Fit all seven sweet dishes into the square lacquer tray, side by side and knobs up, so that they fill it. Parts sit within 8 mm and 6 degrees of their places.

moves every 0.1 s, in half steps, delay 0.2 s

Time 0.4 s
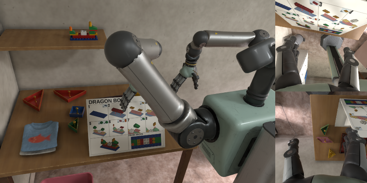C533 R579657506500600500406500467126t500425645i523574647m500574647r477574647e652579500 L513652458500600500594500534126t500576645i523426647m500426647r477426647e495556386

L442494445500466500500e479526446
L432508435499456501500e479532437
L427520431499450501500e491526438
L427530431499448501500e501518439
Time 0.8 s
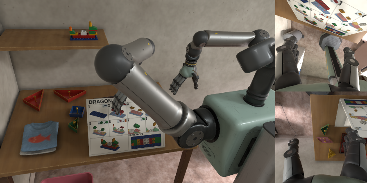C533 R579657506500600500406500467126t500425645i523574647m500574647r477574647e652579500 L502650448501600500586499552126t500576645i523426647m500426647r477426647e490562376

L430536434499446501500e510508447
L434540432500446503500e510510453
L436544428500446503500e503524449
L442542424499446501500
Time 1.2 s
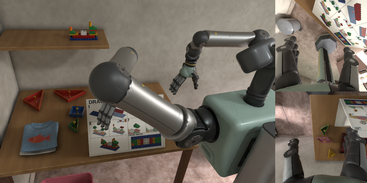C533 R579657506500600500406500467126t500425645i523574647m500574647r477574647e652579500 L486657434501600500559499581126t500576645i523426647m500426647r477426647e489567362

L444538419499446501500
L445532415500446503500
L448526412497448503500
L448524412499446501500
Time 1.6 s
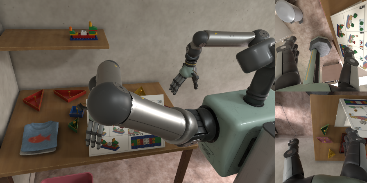C533 R579657506500600500406500467126t500425645i523574647m500574647r477574647e652579500 L472666418501600501523499597126t500576645i523426647m500426647r477426647e491573349

L448522412499446501500
L448518412499450501500
L448516412499454501500e518512471
L454514420499464501500e512514475
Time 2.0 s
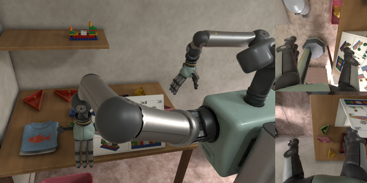C533 R579657506500600500406500467126t500425645i523574647m500574647r477574647e652579500 L460672398501600500482500598126t500576645i523426647m500426647r477426647e496576338

L461512433499476501500e509510484
L472508450499488501500e504502493
L483504468
L492500482
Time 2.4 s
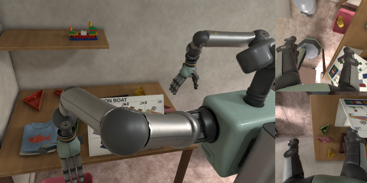C533 R579657506500600500406500467126t500425645i523574647m500574647r477574647e652579500 L450675382500600500459500591126t500576645i523426647m500426647r477426647e500578333

hold
hold
hold
hold
hold
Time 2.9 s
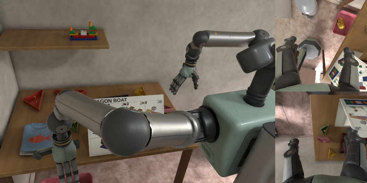C533 R579657506500600500406500467126t500425645i523574647m500574647r477574647e652579500 L448676379500600500459500591126t500576645i523426647m500426647r477426647e501578332

L504496498
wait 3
B500501497
B498505490
L503498500 B496511481
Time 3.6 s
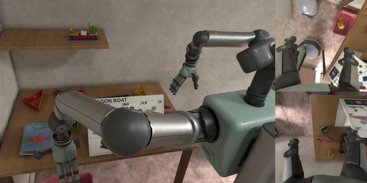C533 R579657506500600500406500467126t500425645i523574647m500574647r477574647e652579500 L448675379500600500459500591126t500576645i523426647m500426647r477426647e501578332

B495517471
B494522462
B492526454
B491530445
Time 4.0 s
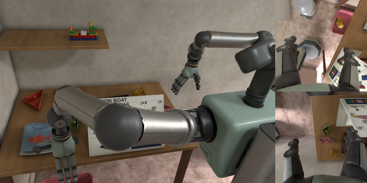C533 R583657504500600500404500474126t500425645i523574647m500574647r477574647e655579492 L444675387500600500465500594126t500576645i523426647m500426647r477426647e490578338

B490534439
B489537433
B489540428
B489543424
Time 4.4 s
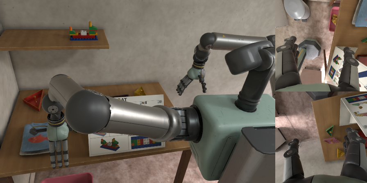C533 R590657501500600500401500488126t500425645i523574647m500574647r477574647e659579479 L435675405500600500480500598126t500576645i523426647m500426647r477426647e476578348

B488544422
R503500499 B488545419
B488545419
B488545419
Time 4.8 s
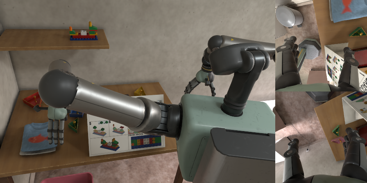C533 R599657493500600500401500511126t500425645i523574647m500574647r477574647e662579457 L427676435500600500502500600126t500576645i523426647m500426647r477426647e454578370

B489543423
B489542426
B489540430
B490536436
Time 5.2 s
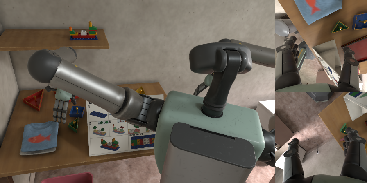C533 R608657483500600500406500534126t500425645i523574647m500574647r477574647e660579432 L426675468500600500526500597126t500576645i523426647m500426647r477426647e437578398

B491532443
B492527450
B493523458
B494518467
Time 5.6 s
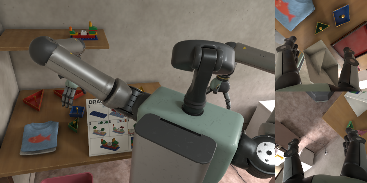C533 R612657473500600500415500552126t500425645i523574647m500574647r477574647e654579413 L431676494500600500545500590126t500576645i523426647m500426647r477426647e428578424

B496513476
B498507487
hold
hold
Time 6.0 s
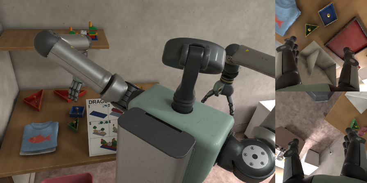C533 R614657468500600500421500561126t500425645i523574647m500574647r477574647e649579404 L437676508500600500554500584126t500576645i523426647m500426647r477426647e426577438

hold
hold
hold
R499500498 L499500498
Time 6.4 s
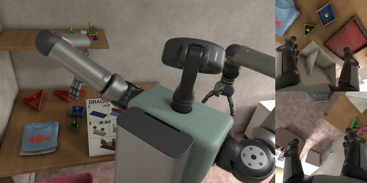C533 R615657467500600500421500561126t500425645i523574647m500574647r477574647e649579403 L437675509500600500554500584126t500576645i523426647m500426647r477426647e426577439

R501510498e499512502 L501510498e501512504
R501528496e499530502 L501526496e501530502
R501542496e499542502 L501540496e499542504
R501550498e501548504 L499550498e498546507
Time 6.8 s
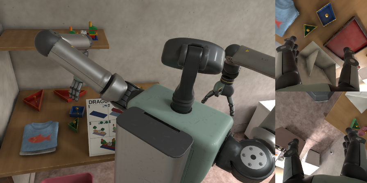C533 R614658468500600500421500561126t500425645i523574647m500574647r477574647e649580403 L437677509500600500554500584126t500576645i523426647m500426647r477426647e426578439

R499546498e501546504 L499546498e500544506
R499542496e499544502 L499540498e499544504
R501538496e498540501 L501536498e501542502
R501540496e499542502 L501538496e501542502
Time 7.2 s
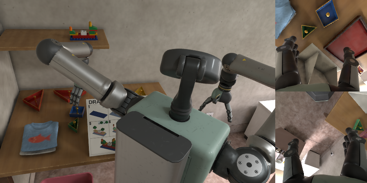C533 R614669468500600500421500561126t500425645i523574647m500574647r477574647e649589403 L437687509500600500554500584126t500576645i523426647m500426647r477426647e425588439

R499532498e496538501 L501532496e502538501
R499518498e494526500 L499518498e502528501
hold
hold
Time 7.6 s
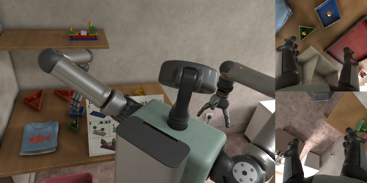C533 R614678468500600500421500561126t500425645i523574647m500574647r477574647e649599403 L437696508500600500554500584126t500576645i523426647m500426647r477426647e426598439

hold
hold
hold
Li500498499r500498499
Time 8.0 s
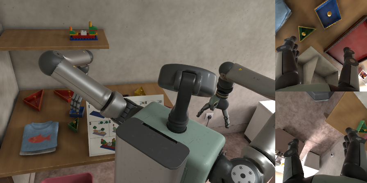C533 R614677467500600500421500561126t500425645i523574647m500574647r477574647e649599403 L437696508500600500554500584126t500576645i523426647m500426647r477426647e426598439

Li500490495r500490495
Li500486493r500486493
Li500480489r500480489
Li500485491r500485491
Li500487491r500487491
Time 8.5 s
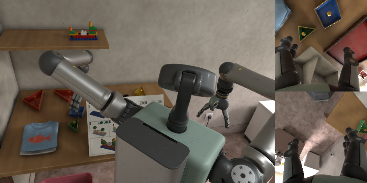C533 R614678468500600500421500561126t500425645i523574647m500574647r477574647e649599403 L437696509500600500554500584126t500576645i523415641m500426647r477415641e426598439

Li500491493r500491493
hold
hold
L499490498t500496500m500504500
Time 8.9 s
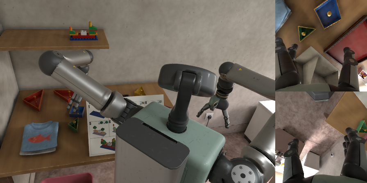C533 R614678468500600500421500561126t500425645i523574647m500574647r477574647e649599403 L437696509500600500554500584126t500576645i523399631m500426647r477399631e426598439

L499474498500498500500t500493500m500507500
L490460501501490502500t500490500m500510500
L474454505503478505500t500489500m500510500
L457460511506464509500t500491500m500510500
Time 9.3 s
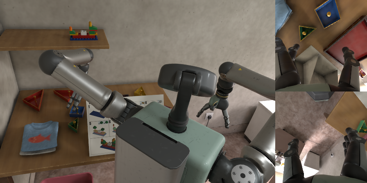C533 R614678468500600500421500561126t500425645i523574647m500574647r477574647e649599403 L437693509500600500553500585121t500570645i523399630m500432647r477399630e426597438

L444476517509450510500t500492500m500510500
L439490520511440510500t500494500m500511500
L437502519513436511500t500494500m500511500
L436510517516434512500t500494499m500511500
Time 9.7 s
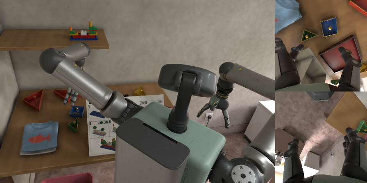C533 R614678467500600500421500561126t500425645i523574647m500574647r477574647e649599403 L425686513492600505519497598095t500559646i523399630m500446647r477399630e427595437

L439514518517434510500t500493499m500511500
L440518516519434509500t500492499m500511500
L440522514521434509500t500491500m500512500
L441526513523434508500t500491500m500512500
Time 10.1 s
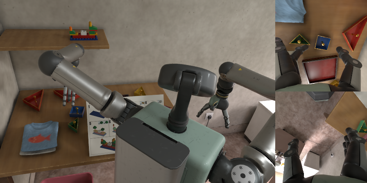C533 R614678468500600500421500561126t500425645i523574647m500574647r477574647e649599403 L413688517483598509476487596077t500553645i523399630m500458647r477399630e426598438

L443528511525436508500t500491500m500506500
L444532507527436507500t500491500m500505500e481536499
L443534503528438505500t500491500m500504500
L442534501530438504500t500490500
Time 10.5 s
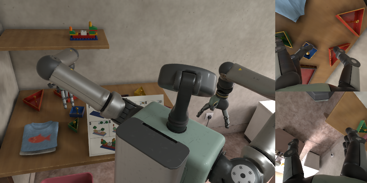C533 R614678468500600500421500561126t500425645i523574647m500574647r477574647e649599403 L398696521470594515431468565055t500542645i523399630m500469647r477399630e421606439

L442534501532438504500t500489500
L442528507534440503500t500492498i500501500m500515496r500501500
L440520516536440503500t500499500i500499499m500501500r500499499
L440512524537442500500t500498500
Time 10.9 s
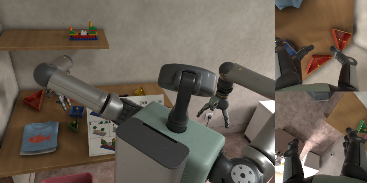C533 R614678467500600500421500561126t500425645i523574647m500574647r477574647e649599403 L386703522461590520413457524042t500532645i523399630m500473647r477399630e419611438

L441506528539444500500i500496496r500496496e489540513
L442502532541444499500t500498500
L445500533543444497500
L445498535543446497500t500499500i500496496m500499500r500496496
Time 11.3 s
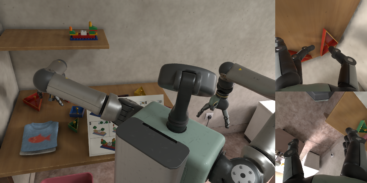C533 R614678468500600500421500561126t500425645i523574647m500574647r477574647e649599403 L373705528451584525414458473038t500530645i523400631m500474647r477400631e417618440

L443498536545448498500i500496496r500496496
L442498540547450498500
L441498543547452496500
L443498542538462496500
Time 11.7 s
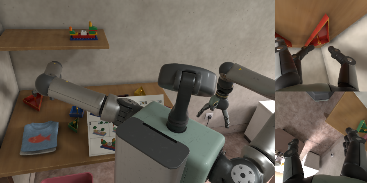C533 R614678468500600500421500561126t500425645i523574647m500574647r477574647e649599403 L360706536442576529434476429038t500529645i523400632m500473647r477400632e416626445

L445498542528474497500
L457502532516486500500
L471504522506494500500
L486502510
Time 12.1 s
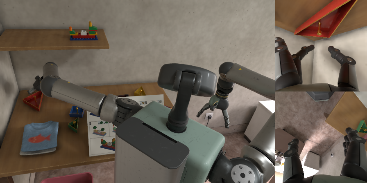C533 R614678468500600500421500561126t500425645i523574647m500574647r477574647e649599403 L348706546436570532454499411038t500529645i523400632m500473647r477400632e417633453

hold
hold
hold
L499498498
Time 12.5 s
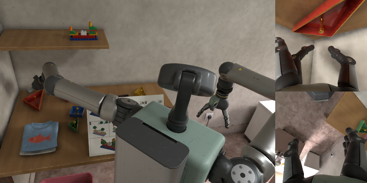C533 R614678468500600500421500561126t500425645i523574647m500574647r477574647e649599403 L345707548436570532455500411038t500529645i523400632m500473647r477400632e418635458

hold
hold
hold
L505510497502500499500t500498500i500497497m500503500r500497497
L510524497t500495500m500506500
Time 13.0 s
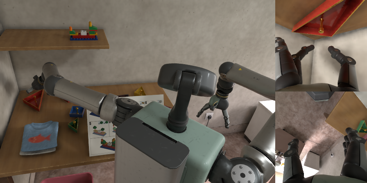C533 R614678468500600500421500561126t500425645i523574647m500574647r477574647e649599403 L345707549436570532455500411038t500529645i523400632m500473647r477400632e418635458

L510536497
L508542498t500495500m500506500e503520510
L504540499t500495500m500506500
L501534498t500495500m500506500
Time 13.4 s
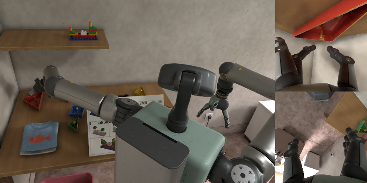C533 R614678468500600500421500561126t500425645i523574647m500574647r477574647e649599403 L346713549436570532455500411029t500525645i523401632m500478647r477401632e419637458

L501522496t500495500m500506500
L501510498t500495500m500506500
Lt500496500m500506500
Lt500496500m500506499
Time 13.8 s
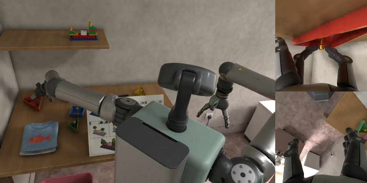C533 R614678468500600500421500561126t500425645i523574647m500574647r477574647e649599403 L347720549436570532455500411017t500520645i523401633m500485647r477401633e419640460

Lt500499499m500504498
Lt500495498i500498498m500510496r500498498
Lt500491496i500502501m500515493r500502501
Lt500490496i500505504m500516493r500505504
L501488496t500489496i500505504r500505504
L501478498i500504502r500504502
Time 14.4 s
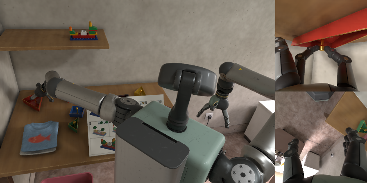C533 R614678468500600500421500561126t500425645i523574647m500574647r477574647e649599403 L347720549436570532455500411011t500518645i523403634m500489647r477403634e419640461

L501466498i500502502r500502502
L501458498i500502501r500502501
L501458496i500506503m500516493r500506503
L501464496
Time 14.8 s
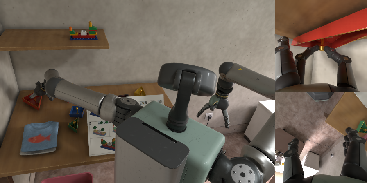C533 R614678468500600500421500561126t500425645i523574647m500574647r477574647e649599403 L347716549436570532455500411010t500517644i523410639m500489646r477410639e418638459

L501478498i500506503r500506503
L501490498i500506503r500506503
hold
Li500505502r500505502
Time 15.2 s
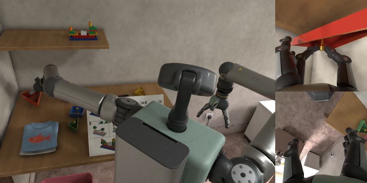C533 R614678467500600500421500561126t500425645i523574647m500574647r477574647e649599403 L347710548436570532455500411010t500517644i523417643m500489646r477417643e418637457

hold
hold
L511488503500502500500
L523480510500504500500
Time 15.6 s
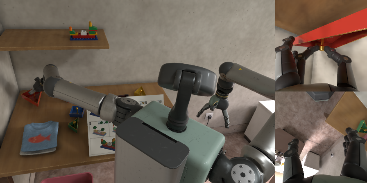C533 R614678468500600500421500561126t500425645i523574647m500574647r477574647e649599403 L347710548436570532455500411010t500517644i523422645m500489646r477422645e418636457

L541478522500512500500
L556480531502524499500
L564484533502536499500
L563486527500544500500
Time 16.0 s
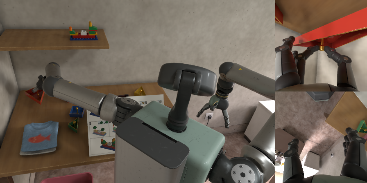C533 R614678468500600500421500561126t500425645i523574647m500574647r477574647e649599403 L353707553439570537449500414010t500517644i523423645m500489646r477423645e418635456

L558488524500550500500
L556490524500552500500e492496471
L556492523502550499500
L558494522502552499500
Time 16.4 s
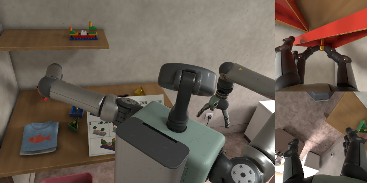C533 R614678467500600500421500561126t500425645i523574647m500574647r477574647e649599403 L368704560457570557420500439010t500517644i523423645m500489646r477423645e415632448

L558494516500552500500
L559492513500550500500
L561492511501550498500
L562494506501550498500
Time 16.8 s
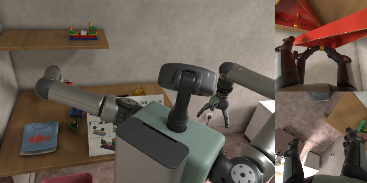C533 R614678468500600500421500561126t500425645i523574647m500574647r477574647e649599403 L382704565481570569404500474010t500517644i523423645m500489646r477423645e415631444

L560496499500550500500
L560498492500552500500
L560498484500552500500
L558498478500550500500
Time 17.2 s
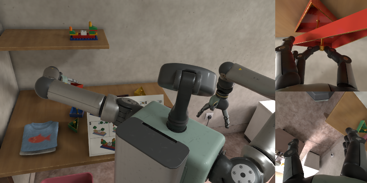C533 R614678468500600500421500561126t500425645i523574647m500574647r477574647e649599403 L396703566509570571401500511010t500517644i523423645m500489646r477423645e415629444

L554498471500550500500
L555498467499550498500
L552500463499550498500
L552500461500550500500
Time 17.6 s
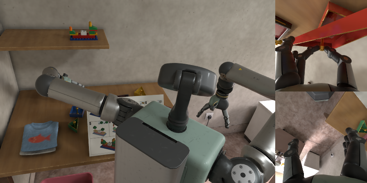C533 R614678468500600500421500561126t500425645i523574647m500574647r477574647e649599403 L407704561531570564410500544010t500517644i523423645m500489646r477423645e415627445

L547500461500550500500
L547498461500552500500
L548498462499550498500
L550498462499550498500
